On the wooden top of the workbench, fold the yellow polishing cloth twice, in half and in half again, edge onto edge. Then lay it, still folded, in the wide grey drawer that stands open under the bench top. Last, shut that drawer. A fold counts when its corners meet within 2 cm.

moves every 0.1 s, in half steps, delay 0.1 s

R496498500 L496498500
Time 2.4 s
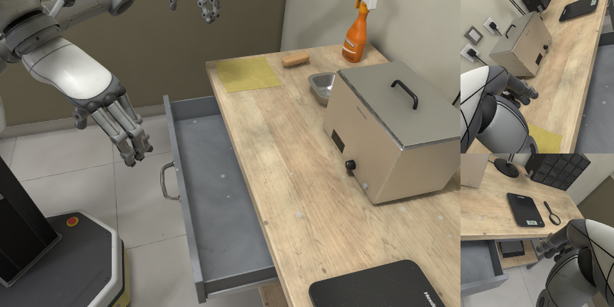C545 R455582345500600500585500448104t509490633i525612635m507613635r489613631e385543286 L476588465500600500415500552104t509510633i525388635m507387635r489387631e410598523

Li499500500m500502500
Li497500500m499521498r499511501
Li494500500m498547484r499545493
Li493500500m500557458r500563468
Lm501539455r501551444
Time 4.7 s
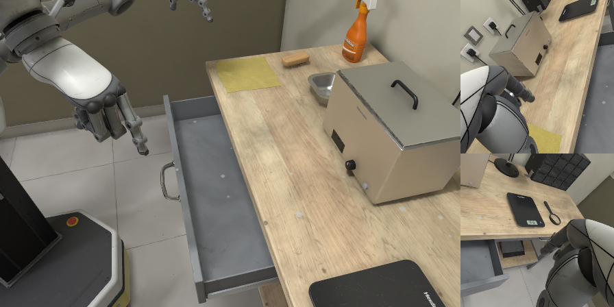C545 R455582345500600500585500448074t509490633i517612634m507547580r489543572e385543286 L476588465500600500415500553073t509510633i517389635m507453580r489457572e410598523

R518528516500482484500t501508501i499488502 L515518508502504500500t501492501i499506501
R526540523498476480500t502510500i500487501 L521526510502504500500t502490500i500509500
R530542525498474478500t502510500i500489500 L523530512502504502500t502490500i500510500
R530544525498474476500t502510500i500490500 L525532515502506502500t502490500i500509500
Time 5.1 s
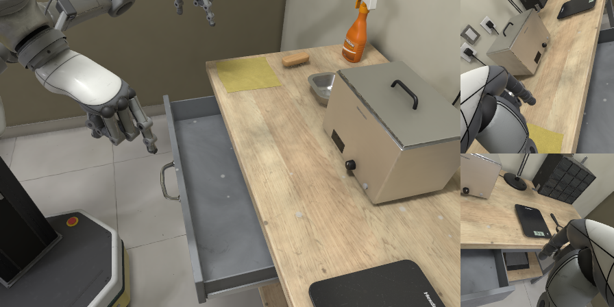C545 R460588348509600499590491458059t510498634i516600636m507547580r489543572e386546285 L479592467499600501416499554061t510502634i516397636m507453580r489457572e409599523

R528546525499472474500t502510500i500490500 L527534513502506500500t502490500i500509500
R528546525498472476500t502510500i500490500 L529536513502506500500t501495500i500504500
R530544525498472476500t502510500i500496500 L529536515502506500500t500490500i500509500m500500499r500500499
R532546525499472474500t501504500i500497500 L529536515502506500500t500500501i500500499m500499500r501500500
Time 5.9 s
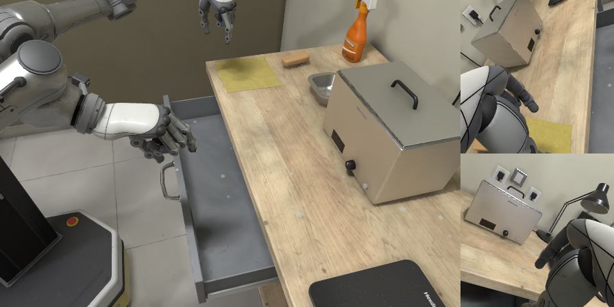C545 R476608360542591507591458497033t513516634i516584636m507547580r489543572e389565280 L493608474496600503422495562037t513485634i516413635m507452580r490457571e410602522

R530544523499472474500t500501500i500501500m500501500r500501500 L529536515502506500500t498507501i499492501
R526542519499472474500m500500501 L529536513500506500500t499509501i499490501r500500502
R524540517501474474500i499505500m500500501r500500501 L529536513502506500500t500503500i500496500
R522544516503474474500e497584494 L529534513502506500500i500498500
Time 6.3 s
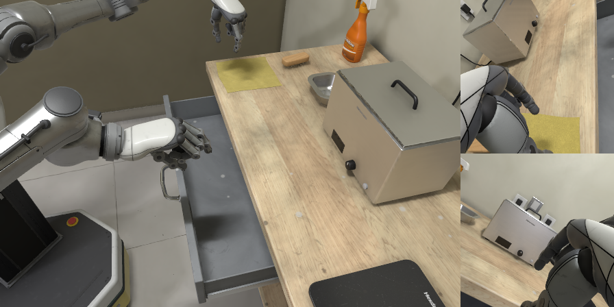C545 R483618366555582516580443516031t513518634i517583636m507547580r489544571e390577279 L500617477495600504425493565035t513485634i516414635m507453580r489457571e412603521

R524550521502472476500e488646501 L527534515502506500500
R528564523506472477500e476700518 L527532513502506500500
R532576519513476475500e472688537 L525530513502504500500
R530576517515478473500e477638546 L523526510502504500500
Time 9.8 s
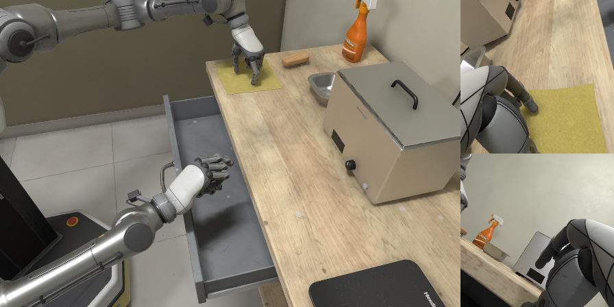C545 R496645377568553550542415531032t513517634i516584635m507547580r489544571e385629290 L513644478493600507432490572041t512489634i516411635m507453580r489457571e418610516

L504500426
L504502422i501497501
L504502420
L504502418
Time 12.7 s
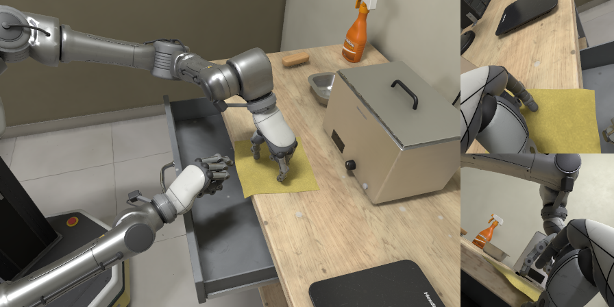C545 R497645377568553551542415531032t513517634i516584635m507547580r489544571e385629290 L523644383494599508434490574042t512489634i516409635m507453580r489457571e458620462

R514504516 L517464508496530496500t502491500i500511500
R518506520500502500500e523490533 L529474509497532494500t501492500i500510500
R524506523e524484537 L539486512497534494500t501493500i500505500
R526504521500502500500e528482541 L547492513497534494500t501497500i500501500
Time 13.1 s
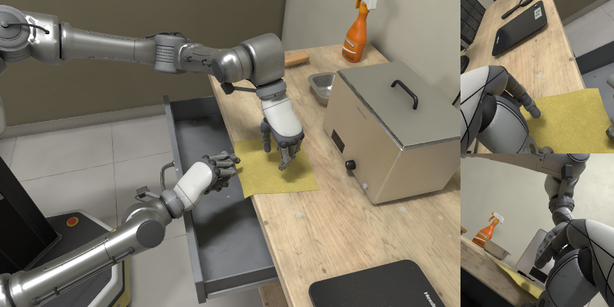C545 R501647381569553550543415531032t513517634i516584635m507547580r489544571e388628296 L528637384499600507452493587025t514479634i516423636m507453580r489457571e460615461

R524500521e526478539 L549492515499532494500t500493499i501511498m500500499r500500499
R520498516e523480535 L549492515499532494500t500501500i500502500m500500501r501500500
R515498514e521480530 L545492513497532494500t500499500
R511498509 L535492510497526494500t500494499i500504499m500499500
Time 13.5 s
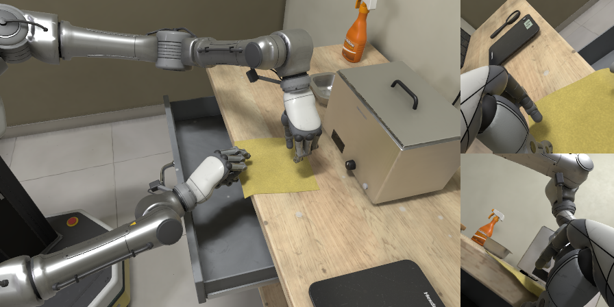C545 R507648386569553549543415531032t513517634i516584635m507547580r489544571e393625303 L540636387504600505475496597015t515474634i517430635m507454579r489457571e463609455

R509496509 L525494507499518494500t501482496i502517495m500500497r500500497
L512496505500510496500t500500501i499498500m500499500r499500500
L500496502m500500501
Lm500500502
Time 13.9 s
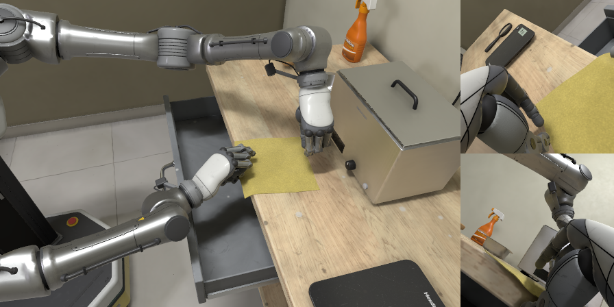C545 R509648387569553549543415531032t513517634i516584635m507547580r489544571e396622307 L546636389508600502490499599003t516464632i518437633m507453578r490457570e465604449

hold
R498496500 L498502500t500501500
R498486500 L500522500500498500500t500503499i500497500
R498474500 L500540500500496500500
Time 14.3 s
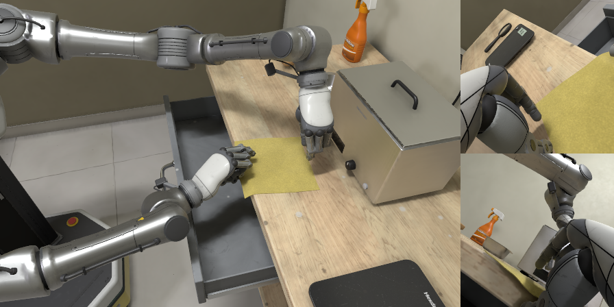C545 R509648387569553549543415530032t513517634i516584635m507547580r489544571e396622307 L546636389508600502490498599016t515473635i516427635m507453580r489457571e465604449

R496474500 L498540500t500502500
R496478500t500501500 L496530498
R496482500 L494524499
R496486500 L496516500
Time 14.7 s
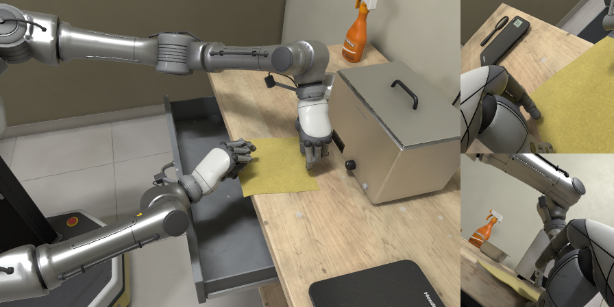C545 R509643387569553549543415531033t513517634i516584635m507547580r489544571e396620305 L547644389508600503488498599021t514475634i516424635m507453580r489457571e465609449

L496510502
R498496500 Li500499501
hold
L498510500502500500500i500498501
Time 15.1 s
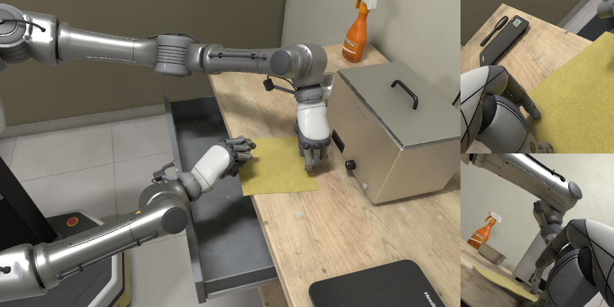C545 R509641387569553549543415530032t513517634i516584635m507547580r489544571e396620305 L547645389509600502488500599020t514475634i516425635m507453580r489457571e464610449

hold
L496510502i500497501
R498500500
R500500500 Lt500499500
Li500496501
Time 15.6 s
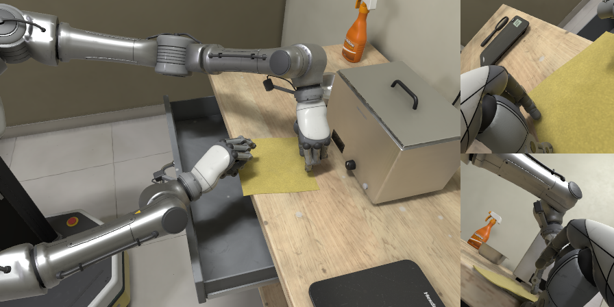C545 R509642388569553549543415530032t513517634i516584635m507547580r489544571e396620305 L547645389509600501488500599020t514475634i516425635m507453580r489457571e464610449

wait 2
R498500498t500503500i500497500 Li500496501
R498500498498500500500t501504500i500495500
R498500498t501504500i500495500 Li500495501
R498498496t501504500i500495500
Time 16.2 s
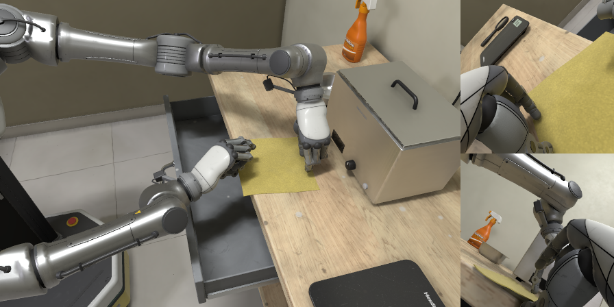C545 R509642387569553549543415531030t513518634i516582635m507547580r489544571e396619305 L547645389509600501488500599020t514475634i516425635m507453580r489457571e464610449

R498498496i500495500
R498500496t501504500i500495500
Rt501505500i500495500
Rt501505500i500495500 Li500495501
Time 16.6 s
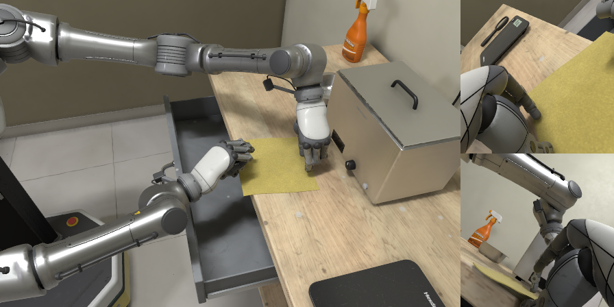C545 R509642387569554549544416531025t514520634i516576635m507547580r489544571e396619304 L547645389509600501488500599020t514475634i516424635m507453580r489457571e464610449

R498498496t501505500i500495500
Rt501506500i500495500 Li500494501
R500500496t501506500i500495500
Rt501507500i500495500
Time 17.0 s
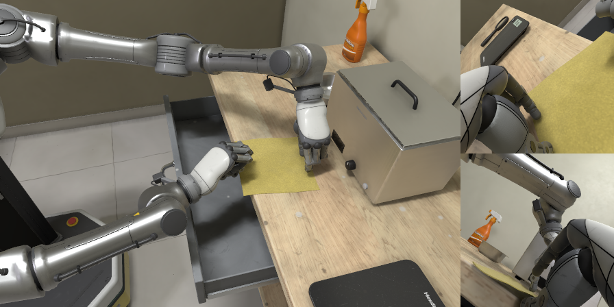C545 R509642386569554549544416531019t514523635i517570636m507547580r489544571e396619304 L547645389509600501488500599020t514475634i516424635m507453580r489457571e464610449

R500500496t501508500i500494500 Li499494501
Rt502509499i501494500 Lt500501500
Rt501505499i501494500
Ri501494500
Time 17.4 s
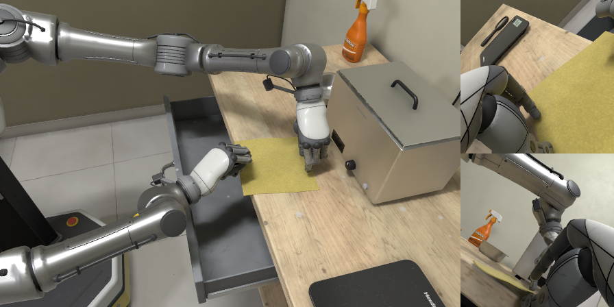C545 R509642386569554549544416531013t514525635i517563636m507547580r489544571e396619304 L547645389509600501488500599020t514475634i516424635m507453580r489457571e464610449

Ri501494500 Li500494501
Ri501494499
Ri501494498
Rt501510498i500495498
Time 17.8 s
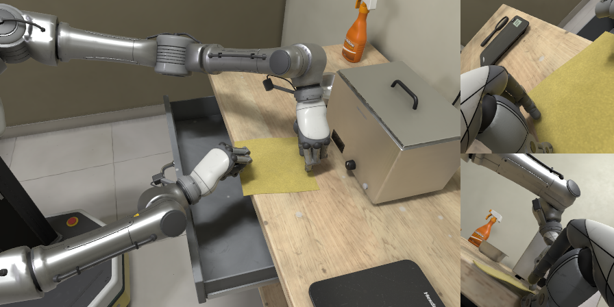C545 R509642386569554549544416531010t514525635i518556636m507547580r489544571e396619304 L547645389509600501488500599020t514475634i516424635m507453580r489457571e464610449

Rt501513498i500495498m500500498r500500498 Li500493501
Rt501512498m500500497
Rt501512498r500500497
Rt501512498i500499500
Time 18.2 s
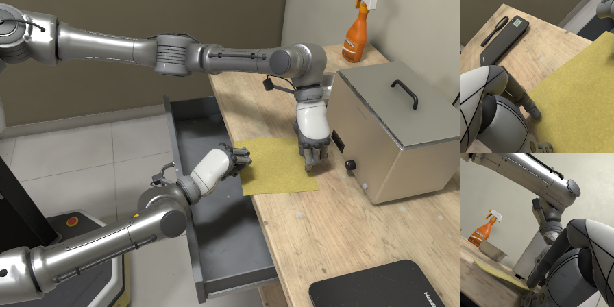C545 R509643385569554549544416531005t515527635i519549633m507547578r489544570e396619303 L547645389509600501488500599020t514475634i516424635m507453580r489457571e464610449

Rt501512498i500499500m500500499
Rt501512498
Rt502514497i501496498
R502492500t502515497
R500490500t502514497
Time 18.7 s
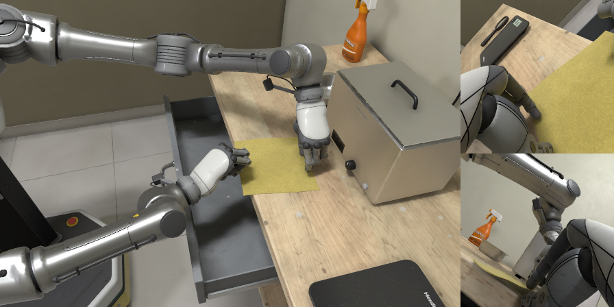C545 R509643385569554548544416531003t515528635i520546633m507547577r489544568e396619303 L547645389509600501488500599020t514475634i516424635m507453580r489457571e464610449

R500488500t502514497 Li499493501
R500490502t501511498
R498492500t501511498i500496499m500500499r500500499
Rt501512497i501494498m500500498r500501498
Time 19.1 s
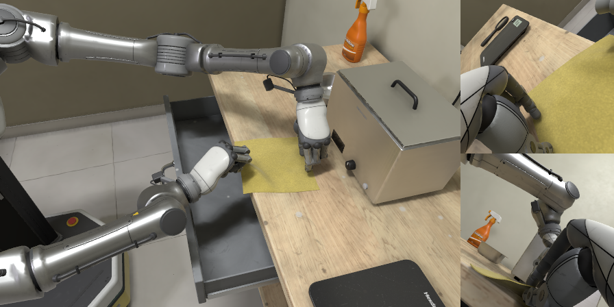C545 R509641386569554549544416531000t516533634i520548633m507547577r489544568e396619303 L547645389509600501488500599021t514475634i516424635m507453580r489457571e464610449

Rt501512497i501492497m500500497r500501497 Li499493501
Rt502515496i502491496m500500497
Rt502516495i502490495m500500497r500500498
Rt502517495i502489495m500501497r500501498 Li500492501
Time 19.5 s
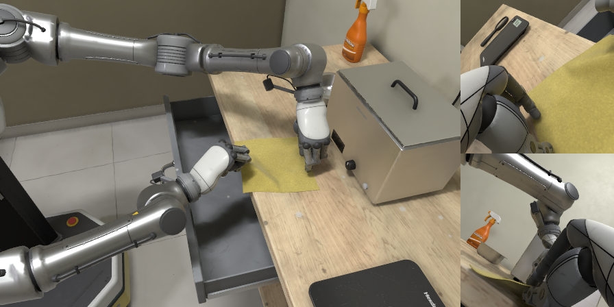C545 R509640386569553549543415531000t516534635i520548633m507547574r489545565e396618303 L547645389509600501488500599021t514475634i516424635m507453580r489457571e464610449

Rt502517495i501487494r500501498
Rt502519494m500501498r500501498
Rt502520493i503486493m500500498r500500498
Rt502521493i503485493m500500498r500500498
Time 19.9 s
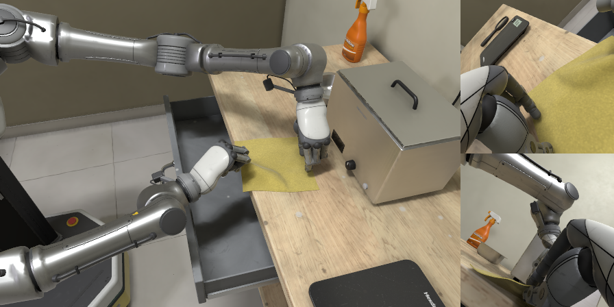C545 R509640386569553549543415531000t516535635i519548633m507548570r489546563e396618303 L547645389509600501488500599021t514475634i516424635m507453580r489457571e464610449

Rt502521493 Li499492501
Rt502521493r500501499
Rt502521493
Rt502521493m500501499
Rt502521493
Rt502521493
Rt502521493
Rt502521493
Rt502521493
Rt502521493
Rt502521493
Rt502521493
Rt502521493
Rt502521493
Rt502521493
Rt502521493
Rt502521493
Rt502521493
Rt502521493 Li500491501
Rt502521493
Rt502521493
Rt502521493
Rt502521493
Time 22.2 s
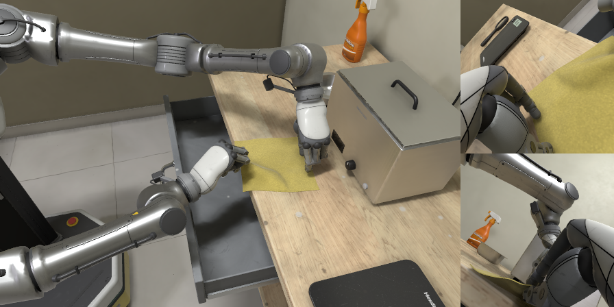C545 R509640386569553549543415531000t516535635i519548633m507549568r489547560e396618303 L547645389509600501488500599021t514475634i516423635m507453580r489457571e464610449

Rt502521493 Li499492501
Rt502521493
Rt502521493
Rt502521493
Rt502521493
Rt502521493
Rt502521493
Rt502521493
Rt502521493
Rt502521493 Li499492502
Rt502521493
Rt502521493
Rt502521493
Rt502521493
Rt502521493 Li499491500
Rt502521493
Rt502521493 Li500491500
Rt502521493
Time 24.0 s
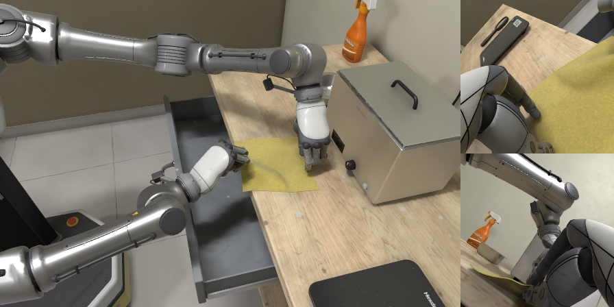C545 R509640386569553549543415531000t516535635i519548633m507549568r489547560e396618303 L547645389509600501488500599021t514475634i516424635m507453580r489457571e464610449

Rt502521493
Rt502521493
Rt502521493 Lt500497500i500498501
Rt502521493 Lt500493499i500505500m500500498r500500498
Rt502521493 Lt501490498i501509499m500500496r500500497
Rt502521493 Lt501493499i501507499r500500497
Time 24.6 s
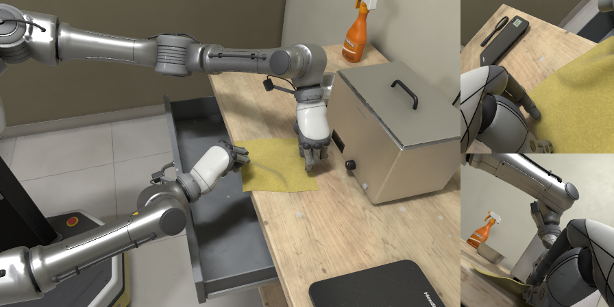C545 R509640385569553549543415531000t516535635i519548633m507549568r489547560e396618303 L547645389509600501488500599015t515471634i516425635m507453579r489457570e464610449

Rt502521493 Lt500498500i501504500m500500497r500500497
Rt502521493 Li500501500m500500497r500500497
Rt502521493 L496510504t500493498i501509498m500500497r500499498
Rt502521493 Lt502479493i504523493r500499498
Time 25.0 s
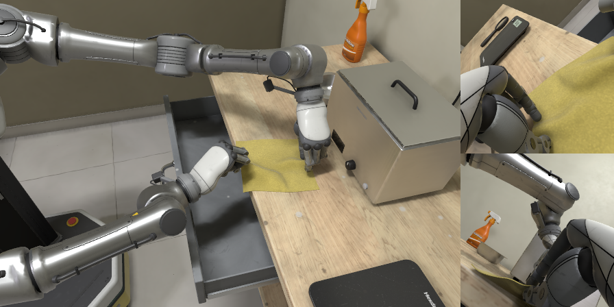C545 R509640385569553549543415531000t516535635i519548633m507549568r489547560e396619303 L547645388509600501488500599010t516467633i516428635m507453574r489457566e464610449

Rt502521493 L498510504t503468486i506534486m500499497r500499498
Rt502521493 L498508504t503472487i505527487m500500497r500499497
Rt502521493 L496508502t502474488m500500497
Rt502521493 L496510502t502474487i504525487m500499497r500499498
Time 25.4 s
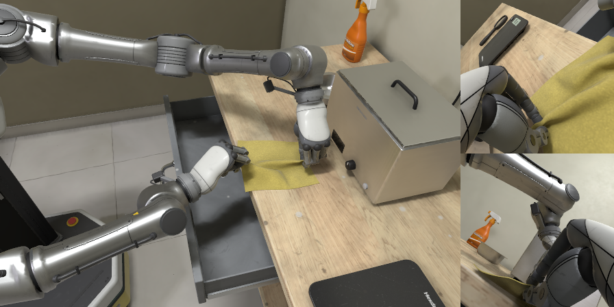C545 R509640386569553549543415531000t516535635i519548633m507549568r489547560e396619303 L547646389509600502488499599000t518456631i518440631m507453571r489455563e464610449

Rt502521493 Lt503473486i505526487r500499498
Rt502521493 L496512502t503473486r500499498
Rt502521493 Lt503473486i505527486
Rt502521493 Lt503472486i505527486
Rt502521493 Lt503471486
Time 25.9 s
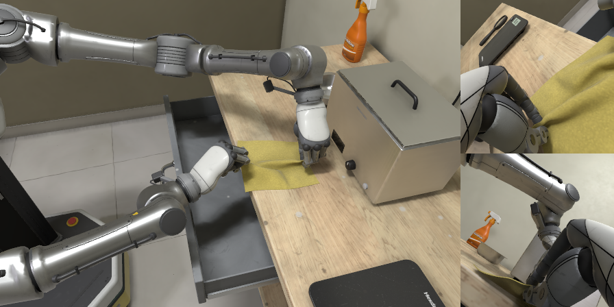C545 R509640386569553549543415531000t516535635i519548633m507549568r489547560e396618303 L547646389509600502488499599000t518456631i518441632m507452568r489454560e464610449

Rt502521493 Lt503471486i505528486
Rt502521493 Lt503471485
Rt502521493 Lt503470485i505529485
Rt502521493 Lt503470484
Rt502521493 Lt503469484
Rt502521493 Lt504469484i506529484
Rt502521493 Lt504469484
Rt502521493 Lt504469484
Rt502521493 Lt504469484
Rt502521493 Lt504469484
Rt502521493 Lt504469484
Rt502521493 Lt504469484
Rt502521493 Lt504469484
Rt502521493 Lt504469484
Rt502521493 Lt504469484
Rt502521493 Lt504469484
Rt502521493 Lt504469484
Rt502521493 Lt504469484
Rt502521493 Lt504469484
Rt502521493 Lt504469484
Rt502521493 Lt504469484
Rt502521493 Lt504469484
Rt502521493 Lt504469484
Rt502521493 Lt504469484
Rt502521493 Lt504469484
Rt502521493 Lt504469484
Rt502521493 Lt504469484
Rt502521493 Lt504469484
Rt502521493 Lt504469484
Rt502521493 Lt504469484
Rt502521493 Lt504469484
Rt502521493 Lt504469484
Rt502521493 Lt504469484
Rt502521493 Lt504469484
Rt502521493 Lt504469484
Rt502521493 Lt504469484
Rt502521493 Lt504469484
Rt502521493 Lt504469484
Rt502521493 Lt504469484
Rt502521493 Lt504469484
Rt502521493 Lt504469484
Rt502521493 Lt504469484
Rt502521493 Lt504469484
Rt502521493 Lt504469484
Rt502521493 Lt504469484
Rt502521493 Lt504469484
Rt502521493 Lt504469484
Rt502521493 Lt504469484
Rt502521493 Lt504469484
Rt502521493 Lt504469484
Rt502521493 Lt504469484
Rt502521493 Lt504469484
Rt502521493 Lt504469484
Rt502521493 Lt504469484
Rt502521493 Lt504469484
Rt502521493 Lt504469484
Rt502521493 Lt504469484
Rt502521493 Lt504469484
Rt502521493 Lt504469484
Rt502521493 Lt504469484
Rt502521493 Lt504469484
Rt502521493 Lt504469484
Rt502521493 Lt504469484
Rt502521493 Lt504469484
Rt502521493 Lt504469484
Rt502521493 Lt504469484
Rt502521493 Lt504469484
Rt502521493 Lt504469484
Rt502521493 Lt504469484
Rt502521493 Lt504469484
Rt502521493 Lt504469484
Rt502521493 Lt504469484
Rt502521493 Lt504469484
Rt502521493 Lt504469484
Rt502521493 Lt504469484
Rt502521493 Lt504469484
Rt502521493 Lt504469484
Rt502521493 Lt504469484
Rt502521493 Lt504469484
Rt502521493 Lt504469484
Rt502521493 Lt504469484
Rt502521493 Lt504469484
Rt502521493 Lt504469484
Rt502521493 Lt504469484
Rt502521493 Lt504469484
Rt502521493 Lt504469484
Rt502521493 Lt504469484
Rt502521493 Lt504469484
R498498500t502521493 L498512502t504469484
R502484496494498495500t502521493 L498496504496498498500t504469484
R509466491489496491500t502521493 L498476504490496495500t504469484
R512456483485494488500t502521493 L500452498487494493500t504468484i506530484
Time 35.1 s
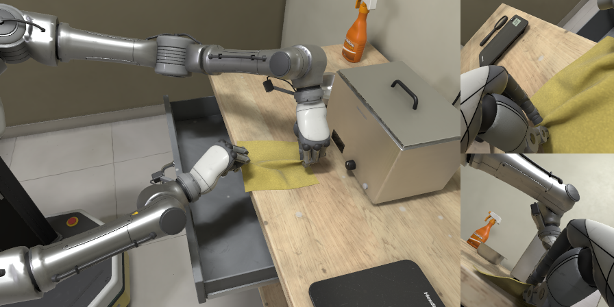C545 R509639385570553548542415533000t516535635i519548633m507549568r489547560e396617303 L547646389510600501488500599000t518456632i518441633m507452568r489454560e464610450

R511450475481492488500t502521493e521422494 L501438490483492492500t504468483
R511454467479492486500t502521493e518418498 L506438483481492492500t504467483i506530483
R514462465477492486500t502523492i503483491e517426506 L510446477481492490500t504467482i506531482
R516468463477492486500t502521493i503485492e515428512 L515454469483492490500t504467482
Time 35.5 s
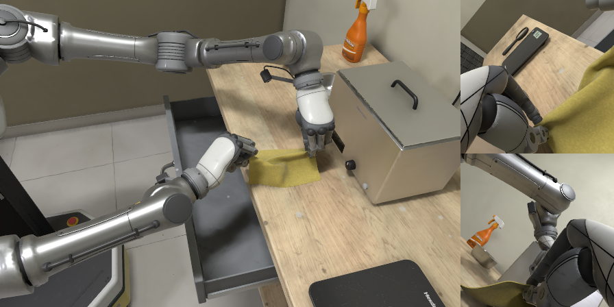C545 R513630380572553545532417546000t516535635i519548633m507549568r489547560e400603300 L548634387515598490483513598000t518456632i518441633m507452568r489454560e463610454

R516468459477492486500t502521493e514434516 L518458466483492490500t504467482
R516470459479492486500t502522492i503482491e512448519 L516464465483494492500t504467482
R512474465483492488500t502522492i503482491e510458521 L513470469485494492500t504467482
R506482481489496493500t502520493i503484492e508474519 L508480481t504467482
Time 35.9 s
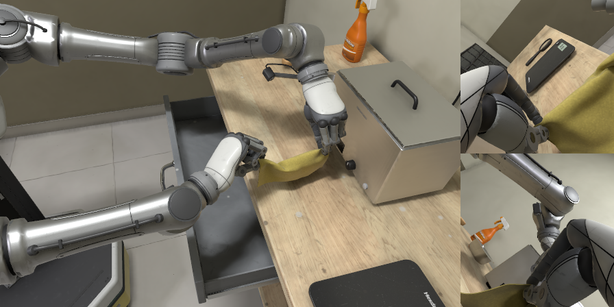C545 R518623371576551541519423561000t516536634i519549634m507549568r489547560e402589301 L553626379522595478479526594000t518456632i518441633m507452568r489454560e464610451

R499492494t502520493e506492519 L501492492t504467482
Rt502520493e503504510 Lt504467482
Rt502520493 Lt504467482
Rt502520493 Lt504467482
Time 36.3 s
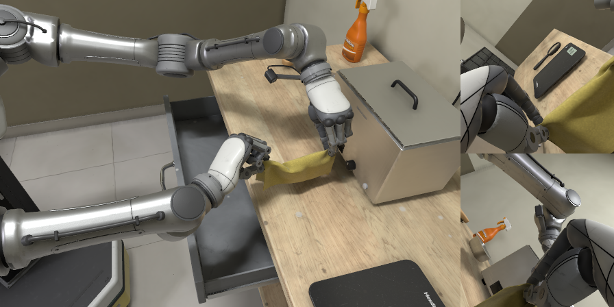C545 R519621369576551540516426565000t516536634i519549633m507549568r489547560e402585302 L555623376525594475478530593000t518456632i518441633m507452568r489454560e464609449

Rt502520493 Lt504467482
Rt502520493 Lt504467482
Rt502520493 Lt504467482
R494498499t502520493 Lt504467482
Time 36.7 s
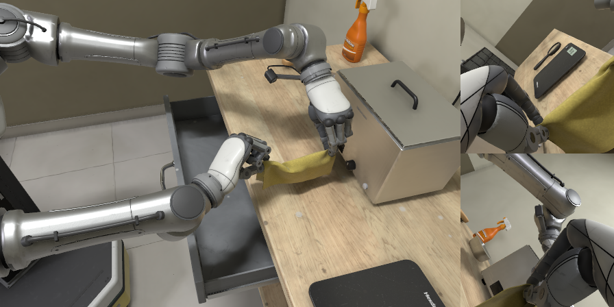C545 R519622369576551539516426565000t516536634i519549634m507549568r489547560e402585302 L555623376525594475478530593000t518456632i518441633m507452568r489454560e464609449

Rt502520493 Lt504467482
Rt502520493 Lt504467482
Rt502520493 Lt504467482
Rt502520493 Lt504467482
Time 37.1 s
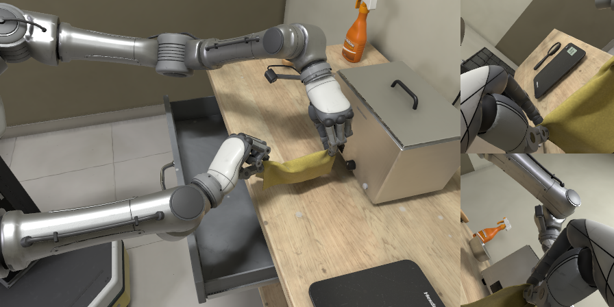C545 R519622369576551539516426565000t516536634i519549634m507549568r489547560e402585302 L555623376525594475478530593000t518456632i518441633m507452568r489454560e464609449

Rt502520493 Lt504467482
Rt502520493 Lt504467482
Rt502520493 Lt504467482
Rt502520493 Lt504467482
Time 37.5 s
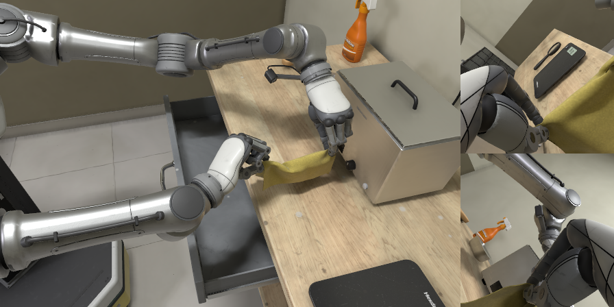C545 R519622369576551539516426565000t516536634i519549634m507549568r489547560e402585302 L555623376525594475478530593000t518456632i518441633m507452568r489454560e464609449

Rt502520493 Lt504467482
Rt502520493 Lt504467482
Rt502520493 Lt504467482
Rt502520493 Lt504467482
Rt502520493 Lt504467482
Rt502520493 Lt504467482
Rt502520493 Lt504467482
Rt502520493 Lt504467482
Rt502520493 Lt504467482
Rt502520493 Lt504467482
Rt502520493 Lt504467482
Rt502520493 Lt504467482
Rt502520493 Lt504467482
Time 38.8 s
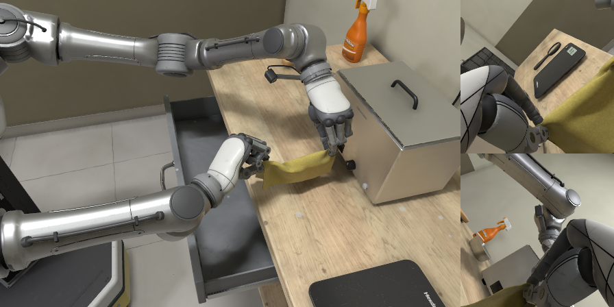C545 R519622369576551539516426565000t516536634i519549634m507549568r489547560e402585302 L555623376525594475478530593000t518456632i518441633m507452568r489454560e464609449

Rt502520493 Lt504467482
Rt502520493 Lt504467482
Rt502520493 Lt504467482
Rt502520493 Lt504467482
Rt502520493 Lt504467482
Rt502520493 Lt504467482
Rt502520493 Lt504467482
Rt502520493 Lt504467482
Rt502520493 Lt504467482
Rt502520493 Lt504467482
Rt502520493 Lt504467482
Rt502520493 Lt504467482
Rt502520493 Lt504467482
Rt502520493 Lt504467482
Rt502520493 Lt504467482
Rt502520493 Lt504467482
Rt502520493 Lt504467482
Rt502520493 Lt504467482
Rt502520493 Lt504467482
Rt502520493 Lt504467482
Rt502520493 Lt504467482
Rt502520493 Lt504467482
Rt502520493 Lt504467482
Rt502520493 Lt504467482
Rt502520493 Lt504467482
Rt502520493 Lt504467482
Rt502520493 Lt504467482
Rt502520493 Lt504467482
Rt502520493 Lt504467482
Rt502520493 Lt504467482
Rt502520493 Lt504467482
Rt502520493 Lt504467482
Rt502520493 Lt504467482
Rt502520493 Lt504467482
Rt502520493 Lt504467482
Rt502520493 Lt504467482
Rt502520493 Lt504467482
Rt502520493 Lt504467482
Rt502520493 Lt504467482
Rt502520493 Lt504467482
Rt502520493 Lt504467482
Rt502520493 Lt504467482
Rt502520493 Lt504467482
Rt502520493 Lt504467482
Rt502520493 Lt504467482
Rt502520493 Lt504467482
Rt502520493 Lt504467482
Rt502520493 Lt504467482
Rt502520493 Lt504467482
Rt502520493 Lt504467482
Rt502520493 Lt504467482
Rt502520493 Lt504467482
Rt502520493 Lt504467482
Rt502520493 Lt504467482
Rt502520493 Lt504467482
Rt502520493 Lt504467482
Rt502520493 Lt504467482
Rt502520493 Lt504467482
Rt502520493 Lt504467482
Rt502520493 Lt504467482
Rt502520493 Lt504467482
Rt502520493 Lt504467482
Rt502520493 Lt504467482
Rt502520493 Lt504467482
Rt502520493 Lt504467482
Rt502520493 Lt504467482
Rt502520493 Lt504467482
Rt502520493 Lt504467482
Rt502520493 Lt504467482
Rt502520493 Lt504467482
Rt502520493 Lt504467482
Rt502520493 Lt504467482
Rt502520493 Lt504467482
Rt502520493 Lt504467482
Rt502520493 Lt504467482
Rt502520493 Lt504467482
Rt502520493 Lt504467482
Rt502520493 Lt504467482
Rt502520493 Lt504467482
Rt502520493 Lt504467482
Rt502520493 Lt504467482
Rt502520493 Lt504467482
Rt502520493 Lt504467482
Rt502520493 Lt504467482
Rt502520493 Lt504467482
Rt502520493 Lt504467482
Rt502520493 Lt504467482
Rt502520493 Lt504467482
Rt502520493 Lt504467482
Rt502520493 Lt504467482
Rt502520493 Lt504467482
Rt502520493 Lt504467482
Rt502520493 Lt504467482
Rt502520493 Lt504467482
Rt502520493 Lt504467482
Rt502520493 Lt504467482
Rt502520493 Lt504467482
Rt502520493 Lt504467482
Rt502520493 Lt504467482
Rt502520493 Lt504467482
Rt502520493 Lt504467482
Rt502520493 Lt504467482
Rt502520493 Lt504467482
Rt502520493 Lt504467482
Rt502520493 Lt504467482
Rt502520493 Lt504467482
Rt502520493 Lt504467482
Rt502520493 Lt504467482
Rt502520493 Lt504467482
Rt502520493 Lt504467482
Rt502520493 Lt504467482
Rt502520493 Lt504467482
Rt502520493 Lt504467482
R494498503494498497500t502520493 L495500508494500497500t504467482
R493500509485494492500t502520493 L494504517486500495500t504467482
R492500517477490488500t502520493 L493508527481500494500t504467482
